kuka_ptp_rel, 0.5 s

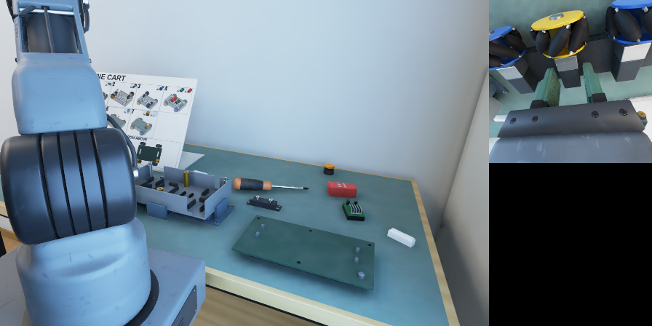R joints -44 43 86 0 51 -128, 433 367 50, 0 0 -100, 13 99 0, 38. Torso joints 511. Base. Camera -190 -256 362, 91 23 -35, 26 -97 3

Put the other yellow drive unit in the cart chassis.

PTP_REL {A1 0.01, A2 0.62, A3 -0.02, A4 0.00, A5 -0.60, A6 -0.01}
GRIP(0.0)
